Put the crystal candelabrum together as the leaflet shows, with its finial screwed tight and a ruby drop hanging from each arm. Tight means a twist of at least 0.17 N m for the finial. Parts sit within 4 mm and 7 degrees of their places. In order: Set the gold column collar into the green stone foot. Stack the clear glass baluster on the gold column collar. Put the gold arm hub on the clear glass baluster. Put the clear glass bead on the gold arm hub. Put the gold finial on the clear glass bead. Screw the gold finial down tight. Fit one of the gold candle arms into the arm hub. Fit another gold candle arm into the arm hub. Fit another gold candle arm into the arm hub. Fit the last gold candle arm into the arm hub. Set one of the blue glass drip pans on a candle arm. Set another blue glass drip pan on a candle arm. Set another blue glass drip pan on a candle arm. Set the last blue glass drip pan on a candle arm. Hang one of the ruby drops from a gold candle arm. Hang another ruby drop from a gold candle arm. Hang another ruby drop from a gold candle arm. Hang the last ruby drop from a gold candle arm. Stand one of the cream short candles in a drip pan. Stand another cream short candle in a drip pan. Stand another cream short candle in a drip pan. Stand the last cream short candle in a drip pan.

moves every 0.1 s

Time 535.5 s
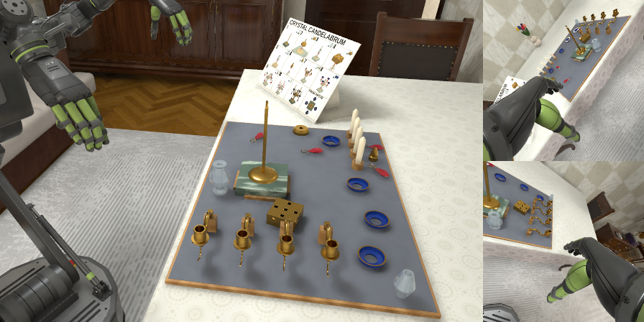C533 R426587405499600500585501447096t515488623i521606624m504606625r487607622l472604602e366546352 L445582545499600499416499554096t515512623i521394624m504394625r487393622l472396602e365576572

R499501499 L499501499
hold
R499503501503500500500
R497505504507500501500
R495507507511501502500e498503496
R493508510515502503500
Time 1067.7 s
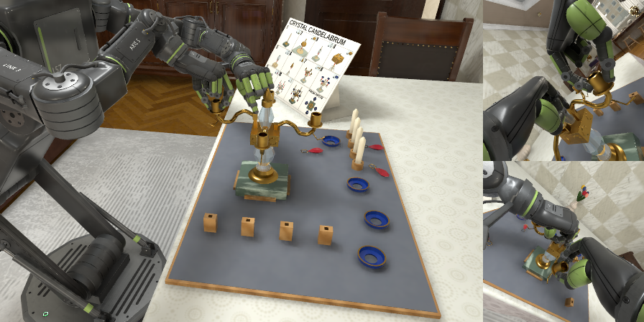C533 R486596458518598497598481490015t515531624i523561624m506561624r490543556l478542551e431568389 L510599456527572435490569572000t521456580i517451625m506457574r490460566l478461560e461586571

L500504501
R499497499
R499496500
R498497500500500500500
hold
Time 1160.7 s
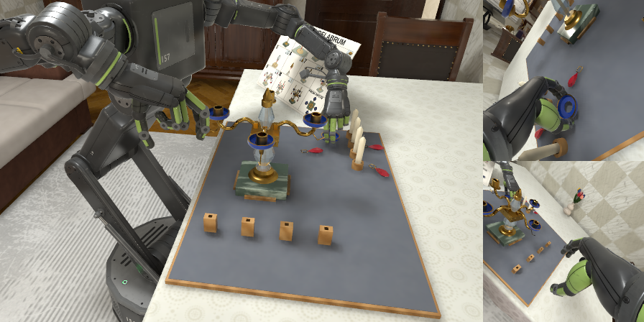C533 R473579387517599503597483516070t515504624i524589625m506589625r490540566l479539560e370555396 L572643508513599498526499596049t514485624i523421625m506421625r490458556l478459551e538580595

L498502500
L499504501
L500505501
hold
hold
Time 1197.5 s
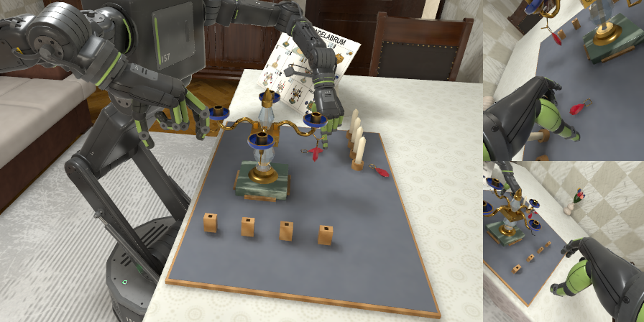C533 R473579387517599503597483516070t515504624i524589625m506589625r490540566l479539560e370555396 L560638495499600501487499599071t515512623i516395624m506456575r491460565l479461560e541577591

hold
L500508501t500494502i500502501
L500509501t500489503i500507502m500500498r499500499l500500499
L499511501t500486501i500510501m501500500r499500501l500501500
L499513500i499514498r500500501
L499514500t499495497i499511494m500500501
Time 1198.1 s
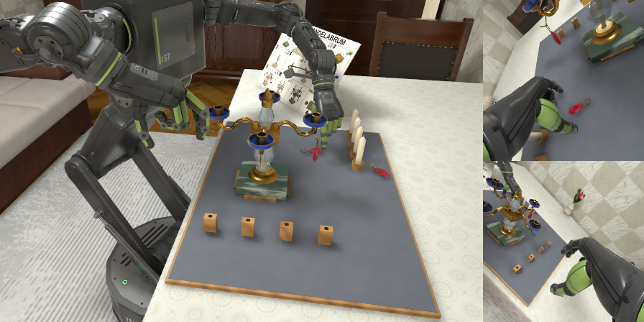C533 R473579387517599503597483516070t515504624i524589625m506589625r490540566l479539560e370555396 L560639495498600501487499599050t516497625i515407625m507456574r490460566l479461560e541578591

L500513501t499495493i500514483
L500511501t500490487i501511485l500499500
L499510501t501490484i502510490
Lt502489488i501503497
Lt500496494i500504499
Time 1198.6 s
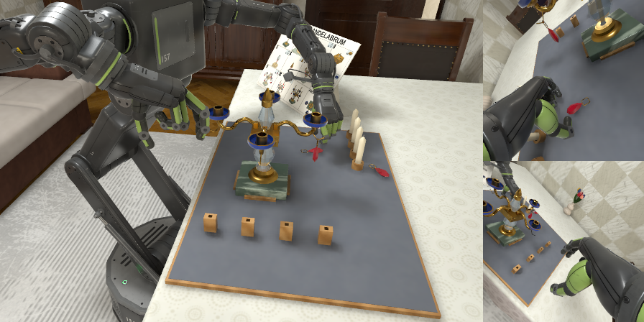C533 R473579387517599503597483516070t515504624i524589625m506589625r490540566l479539560e370555396 L560641495499600501487499599027t516483608i517426607m506456574r490460566l479461560e541578591

Lt500497498i500502500
Li500501500
Lt500496499i500503499m500500498r500500498l500500498
Lt500501500i500501500m500501500r499500500l500501500
Lt500498500i500503500m500500499r500500499l500500499
Lt500501501i500500501m500500501r500500501l500500501
Lt500498500i500502500m500500499r500500499l501500500
L500508501i500498500m500500501r500500501l500500501
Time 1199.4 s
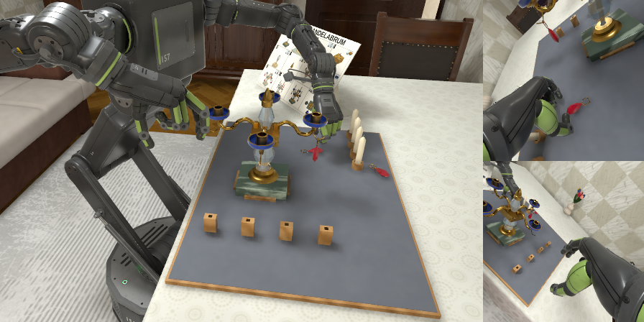C533 R473579387517599503597483516070t515504624i524589625m506589625r490540566l479539560e370555396 L560641495499600501487499599021t516479606i517430607m506457574r490460565l479461559e541578591

L500510501
L499514500
L499516500499500500500
L499518501
L500520502
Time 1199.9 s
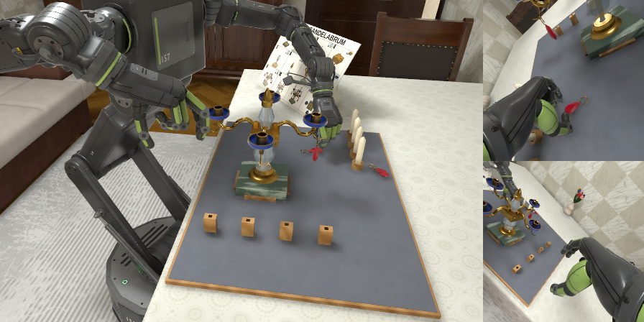C533 R473579387517599503597483516070t515504624i524589625m506589625r490540566l479539560e370555396 L560645495498600500487500599020t516478606i517428607m506457574r490460566l478461560e541580590

L499521501
L499520500499500499500
L499518500
L499517501499500500500
L500514501
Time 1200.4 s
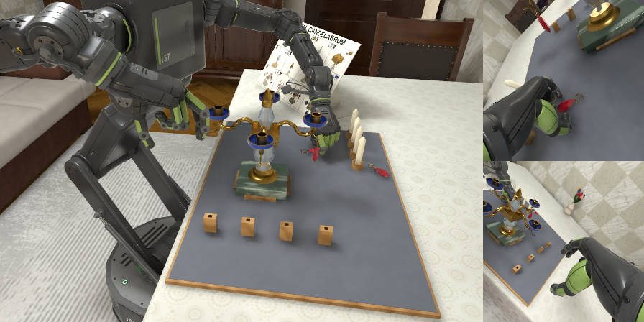C533 R473579387517599503597483516070t515504624i524589625m506589625r490540566l479539560e370555396 L560652495499600499487501599020t516478606i517428607m506457574r490460566l478461560e540583590

L500511501
hold
hold
hold
L499508501
L500509501
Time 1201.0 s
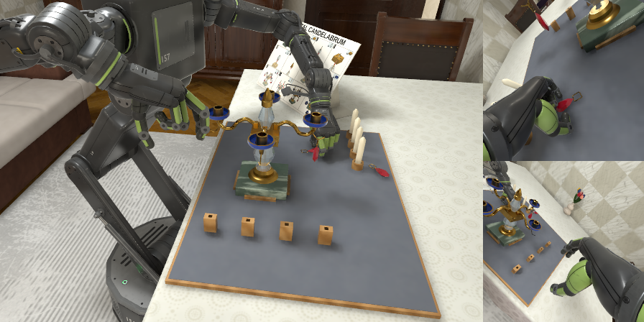C533 R473579387517599503597483516070t515504624i524589625m506589625r490540566l479539560e370555396 L560653495499600499487501599020t516478606i517428607m506457574r490460566l478461560e540583589

L500510500
L500510500
hold
Lt501501501
hold
Li500500501
L499509501
L499510501
L499511501
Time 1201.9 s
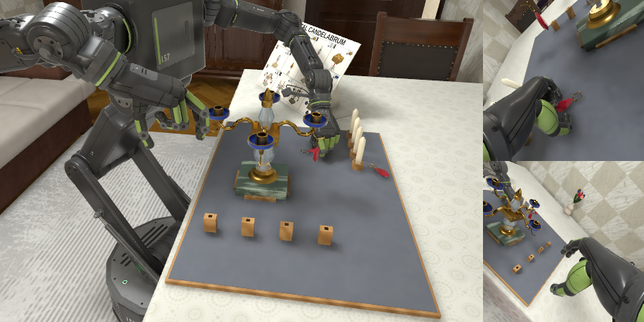C533 R473579387517599503597483516070t515504624i524589625m506589625r490540566l479539560e370555396 L560653495499600498487502599021t516478606i517428607m506457574r490460566l478461560e540584589

Li499500501
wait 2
Lt501495500i501505500
hold
Li501505500
Li500505500
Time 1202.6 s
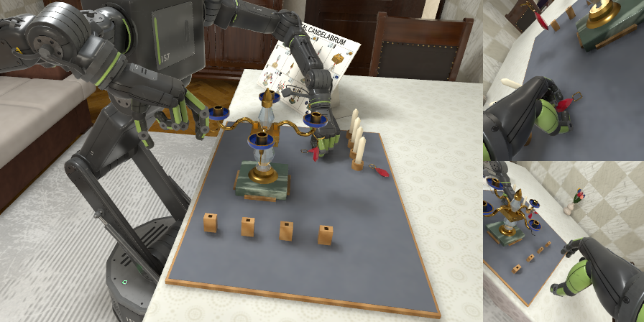C533 R473579387517599503597483516070t515504624i524589625m506589625r490540566l479539560e370555396 L560653495499600498487502599014t517474606i518434607m506457574r490460566l478461560e540584589

L499511501t500498501
Lt500498501i500504501
Lt501496501i501504501
Lt501496500i501505500
Lt500499499i500501499
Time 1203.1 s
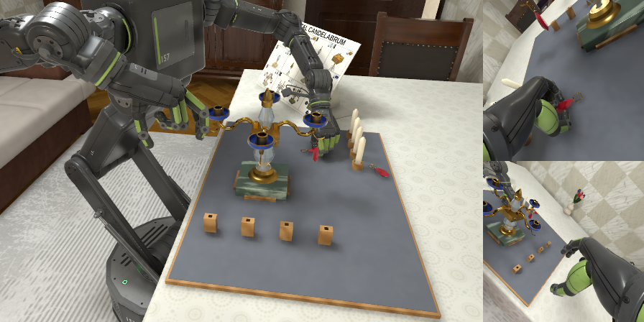C533 R473579387517599503597483516070t515504624i524589625m506589625r490540566l479539560e370555396 L560653495499600498487502599010t517472606i518438608m506457574r490460566l478461560e540584589

Lt500497498i500502498m500500497r500500498l501500498
Lt500497499r500500497
Li500504499m500500497r500500497l501500497
Lm500500497r500500497
Lm500500497r500500497l500500498
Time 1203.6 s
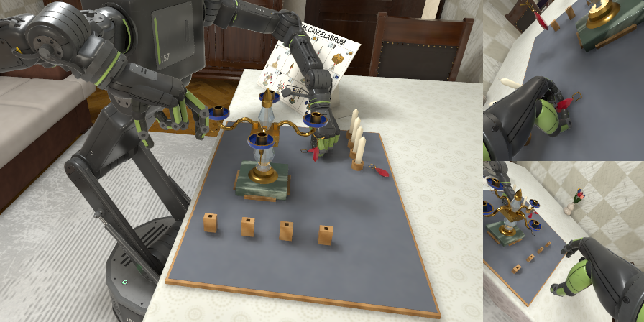C533 R473579387517599503597483516070t515504624i524589625m506589625r490540566l479539560e370555396 L560653495499600498487502599008t517470606i518437607m506456570r490460562l479461556e540584589

Lm500500497r500500497l500500498
hold
Lm500500497r500499498l500499498
hold
hold
Lm500499499r500499499l500499499
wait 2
L500510501r499499499l500500499
L500508501
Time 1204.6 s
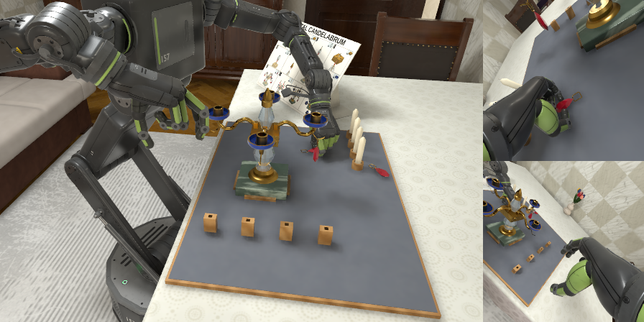C533 R473579387517599503597483516070t515504624i524589625m506589625r490540566l479539560e370555396 L560653495499600498487501599009t517470606i518437607m506455565r490458558l478459552e540584589

L500506501
L500503501
L500499501t500500499i500503499l501500501
L500498501m500500501r500500501
L499499501m500501502r500500502l501501502
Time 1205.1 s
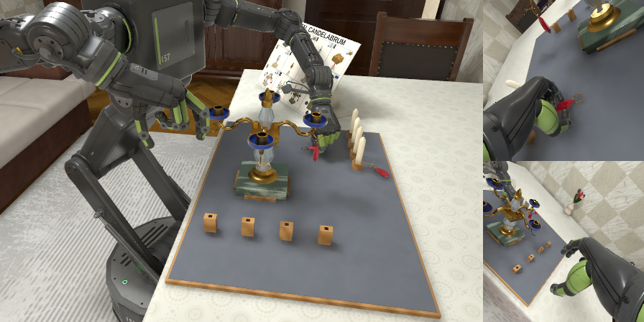C533 R473579387517599503597483516070t515504624i524589625m506589625r490540566l479539560e370555396 L560650495499600499487501599009t517471606i518438607m506456565r490458558l479459553e540583590

L499500500m500501502
L499502500t500499500m500500502
L500504501
L500506501
hold
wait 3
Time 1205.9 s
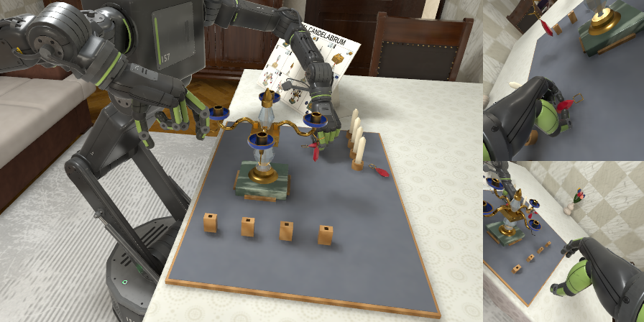C533 R473579387517599503597483516070t515504624i524589625m506589625r490540566l479539560e370555396 L560648495499600499487501599009t517471606i518438607m506456568r490458560l479460554e540582590

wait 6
L499505501
L498502501
L498496502
L498491503e500490504
L497488503
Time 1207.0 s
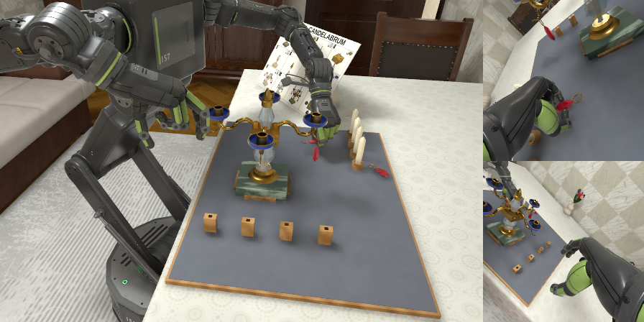C533 R473579387517599503597483516070t515504624i524589625m506589625r490540566l479539560e370555397 L559644495499600498487501599009t517471606i518438607m506456568r490458560l479460554e540580592

L497486503499500501500
L496487503498499503500
L496488504498499504500
L495491505497498506500
L494492506496497507500
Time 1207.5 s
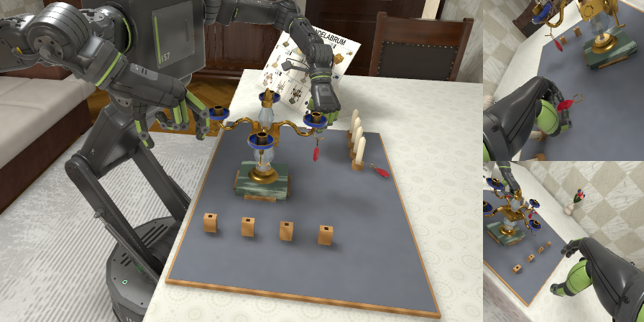C533 R473579387517599503597483516070t515504624i524589625m506589625r490540566l479539560e370554397 L557634497493600495485504599009t517471606i518438607m506456568r490458560l479460554e539575595

L493494507495497508500
L493496507494497510500
L493497508493496511500
L494497508493496511500
L493498508493496511500
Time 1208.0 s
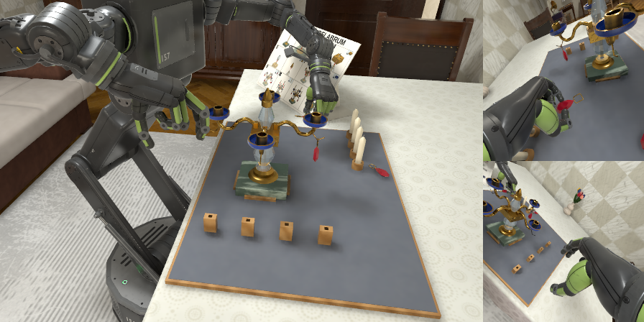C533 R473579387517599503597483516070t515504624i524589625m506589625r490540566l479539560e370554397 L553627500476596483477511597009t517471606i518438607m506456568r490458560l479460554e535574602

L493498508493496511500
L492499507493496512500
L492499506493496512500
L491500505494496511500
L490500504494496511500
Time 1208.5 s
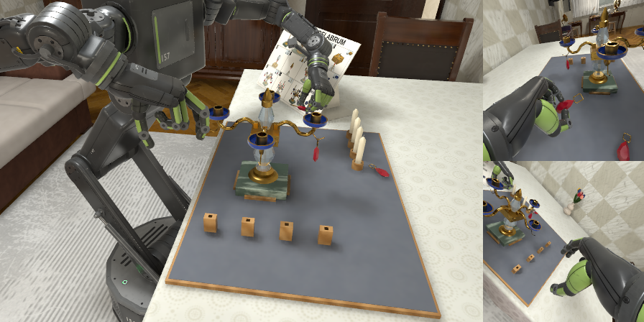C533 R473579387517599503597483516070t515504624i524589625m506589625r490540566l479539560e370554397 L548622503459586469466517593009t517471606i518438607m506456568r490458560l479460554e530573608

L488502503493496511500
L487504501493496511500
L486506500493496511500
L486506499493496511500
L486506498493496511500
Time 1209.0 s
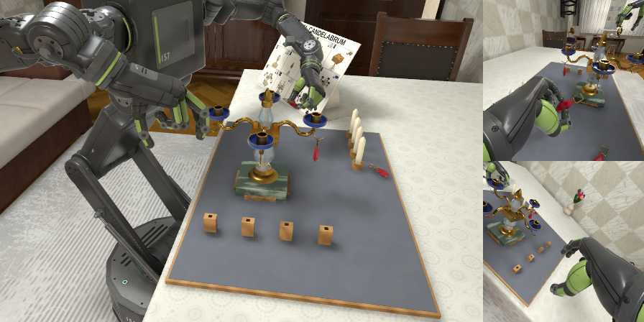C533 R473579387517599503597483516070t515504624i524589625m506589625r490540566l479539560e370554397 L540620503445571455455520587009t517471606i518438607m506456568r490458560l479460554e526574611

L485507497493496511500
L485508496494496511500
L485508495494497510500t499498499i500503500r500501501l500500501
L486509493495497508500
L486510491496498507500
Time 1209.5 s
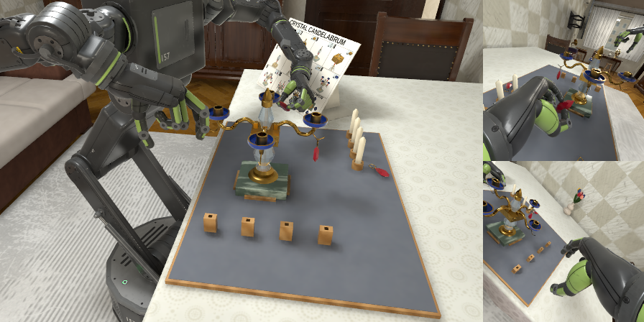C533 R473579387517599502597483516070t515504624i524589625m506589625r490540566l479539560e370554397 L532620500437554445446520582008t517470606i518438608m506456568r490459560l479460555e524577613

L488510490497498505500e498514497
L490509490498499503500
L493509492499499502500
L496509495499500501500e499509498
hold
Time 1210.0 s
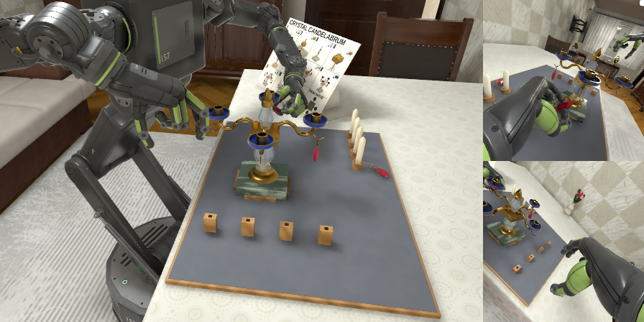C533 R473579387517599502597483516070t515504624i524589625m506589625r490540566l479539560e370554397 L527620495435549442443520580008t517470606i518438608m506456568r490459561l479460555e524583611

L500508500
hold
hold
L500507500
L500507498
L500507497e500505498
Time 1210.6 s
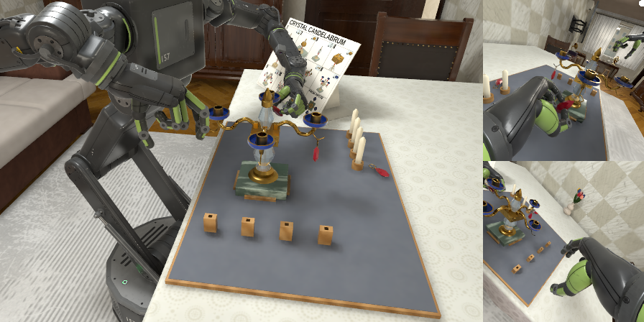C533 R473579387517599502597483516070t515504624i524589625m506589625r490540566l479539560e370555397 L527620494435548442443520580008t517470606i518438608m506456568r490459561l479460555e524584611

L500508496
L499508495
L500507495
L500507496
hold
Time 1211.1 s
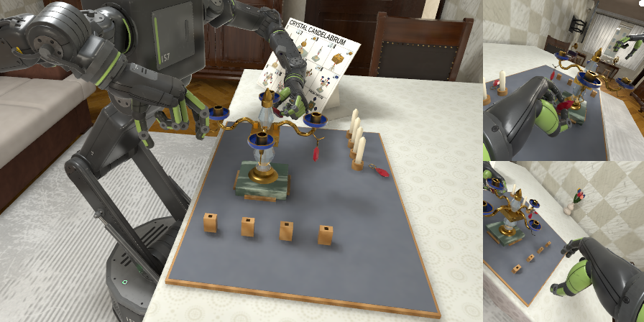C533 R473579387517599502597483516070t515504624i524589625m506589625r490540566l479539560e370555396 L527620492435548442443520580008t517470606i518438608m506456568r490459561l479460555e525586609

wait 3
L500508500
L500508499
L499509498
L499510498i501504498
L499510497
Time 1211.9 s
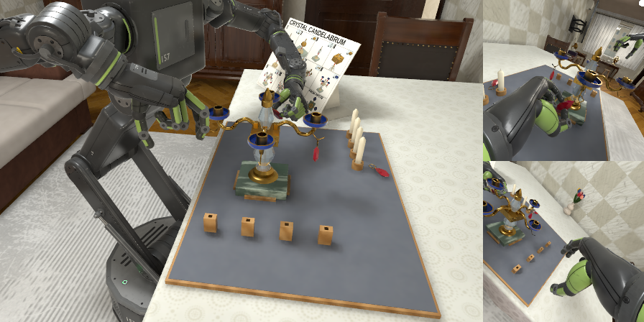C533 R473579387517599503597483516070t515504624i524589625m506589625r490540566l479539560e370555396 L527621491435548442443520580008t517470606i518438608m506456568r490459561l479460555e525587608

L499510496
L499510495
L499510496
L499510497t501498500
hold
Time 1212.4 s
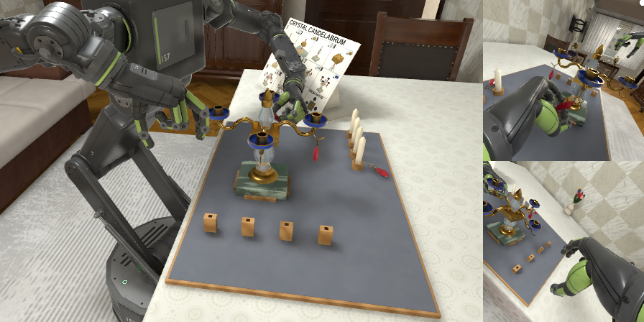C533 R473579387517599503597483516070t515504624i524589625m506589625r490540566l479539560e370555396 L526623488435548442443520580007t517470607i518439608m506456568r490459561l479460555e526589606

hold
L500507500
hold
hold
hold
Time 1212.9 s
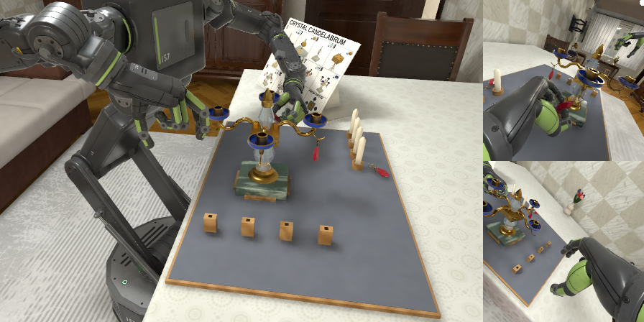C533 R473579387517599503597483516070t515504624i524589625m506589625r490540566l479539560e370555396 L526623488435548442443520580007t517470607i518439608m506456568r490459561l479460555e526589606

L500508500
L501509500
L501510500
L501510499
hold
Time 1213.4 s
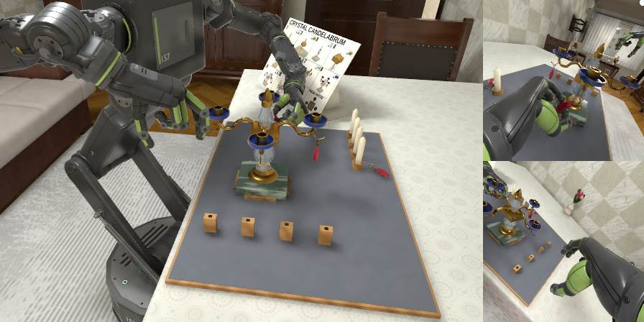C533 R473579387517599503597483516070t515504624i524589625m506589625r490540566l479539560e370555396 L527624487435548442443520580007t517470607i518439608m506456568r490459561l479460555e526590606

hold
hold
Lt500499499i500502499
Lt500501500i500501500
Lt500502500i500498500
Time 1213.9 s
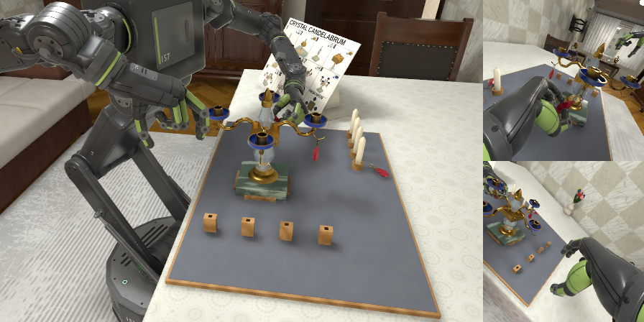C533 R473579387517599503597483516070t515504624i524589625m506589625r490540566l479539560e370555396 L527624487435548442443520580008t517470607i518439608m506456568r490459561l479460555e526590606

Lt500505501i500495500
Lt499510500i499488500m500500502r500500501l500500501
Lt499510500i498487500m500501504r500500502l500500502
Lt499506499m500501505
Lr500500502l500500502
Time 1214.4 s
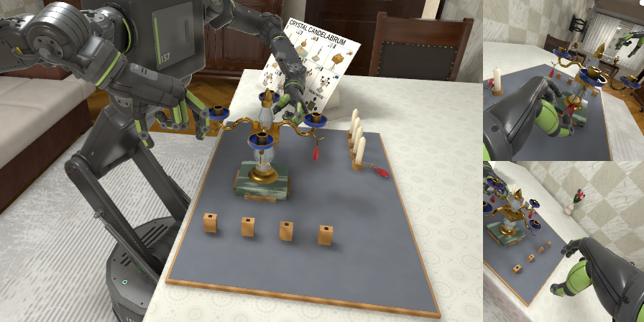C533 R473579387517599503597483516070t515504624i524589625m506589625r490540566l479539560e370555396 L527624487435548442443520580026t516482607i516425608m506457572r490459563l478460557e526590606

Lm500500502r500500502
Lr500500502l500500502
L501506502r500500502
L504505504m500500501
L507502508r500501501l501501501
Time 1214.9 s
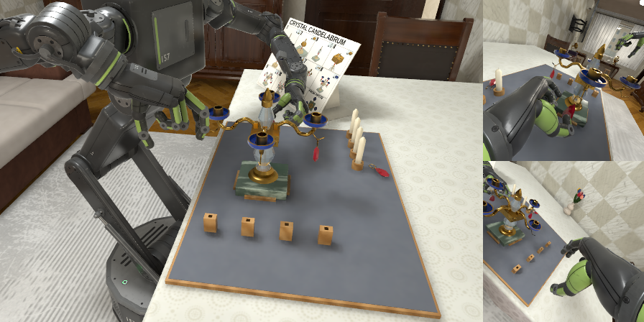C533 R473579387517599503597483516070t515504624i524589625m506589625r490540566l479539560e370555396 L528623489435548442443520580026t516482607i516424608m506457574r490459565l478460559e526589606

L511499512501500499500
L513496517502499498500
L512494521503499497500
L506494524505500495500
L500496525507499493500
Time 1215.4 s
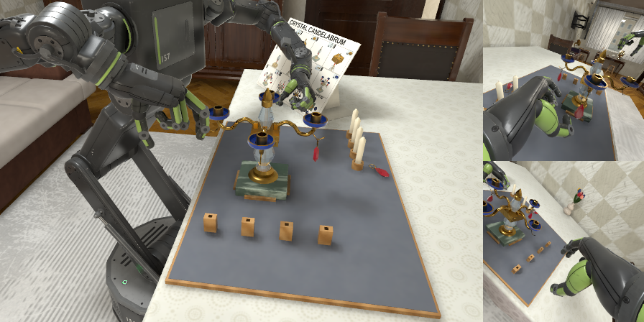C533 R473579387517599503597483516070t515504624i524589625m506589625r490540566l479539560e370555396 L533617499439556444444519580026t516482607i516424608m506457574r490460566l479461560e524580612

L495499525509498491500
L492500526511498490500
L490500526512499490500
L490500526512499489500
L490501525511499489500
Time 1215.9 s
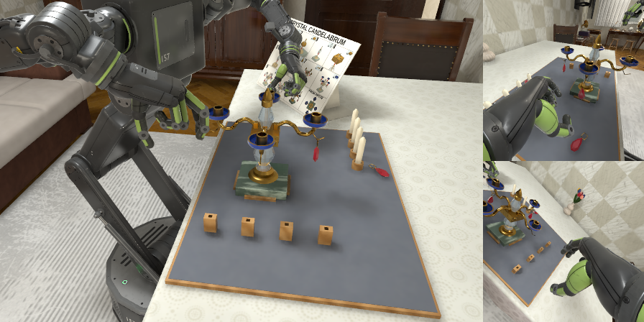C533 R473579387517599502597483516070t515504624i524589625m506589625r490540566l479539560e370555396 L529614514454577456444513582026t516482607i516424608m506457574r490460566l479461560e515562622

L490502522510499491500
L492503517508499493500
L496505512506499495500
L498506507
hold
